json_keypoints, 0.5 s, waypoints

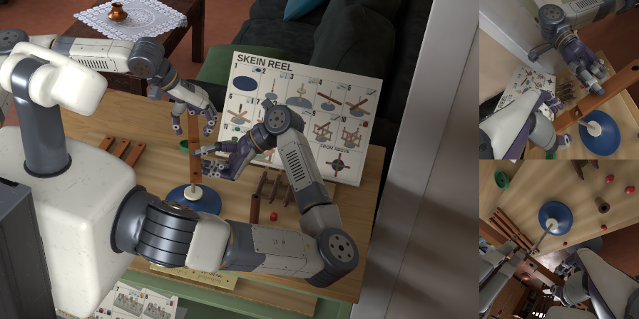R 422 -109 957, -45 89 -6, 1 -6 -100, 10, tips 14 30 124, 22 56 126, 6 55 126, -10 43 56, -22 42 51. L 506 -53 967, 2 1 -100, -49 87 0, 50, tips 15 -14 124, 24 -79 125, 7 -79 125, -10 -40 66, -22 -39 59. Base. Camera -631 -614 1928, 72 28 -64, 40 -92 6
{"right": {"points": [475.9, -215.8, 963.9, 421.8, -107.9, 971.9, 422.1, -109.7, 941.8], "thumb": [14.3, 30.3, 124.4], "index": [22.3, 55.5, 125.9], "middle": [6.4, 55.3, 125.8], "ring": [-10.4, 43.1, 55.9], "little": [-22.0, 41.6, 50.6]}, "left": {"points": [504.0, -54.0, 1087.1, 489.2, -22.5, 967.1, 523.6, -83.5, 967.3], "thumb": [14.8, -14.4, 124.4], "index": [24.2, -79.2, 124.9], "middle": [6.5, -79.5, 125.1], "ring": [-9.5, -40.1, 65.9], "little": [-21.6, -39.3, 59.2]}, "base": [0.0, 0.0, 0.000]}

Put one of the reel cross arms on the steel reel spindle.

{"right": {"points": [477.2, -216.5, 944.4, 422.3, -109.7, 953.1, 420.3, -111.0, 933.3], "thumb": [18.6, 61.0, 112.5], "index": [18.7, 33.2, 114.8], "middle": [5.8, 47.7, 122.3], "ring": [-10.8, 42.6, 55.6], "little": [-21.6, 41.6, 50.5]}, "left": {"points": [507.1, -53.8, 1072.6, 491.1, -26.6, 952.7, 522.2, -80.7, 952.6], "thumb": [15.0, -21.1, 123.9], "index": [23.2, -76.7, 124.9], "middle": [6.5, -77.0, 124.6], "ring": [-9.5, -40.1, 65.6], "little": [-21.4, -39.3, 58.8]}, "base": [0.0, 0.1, 0.000]}
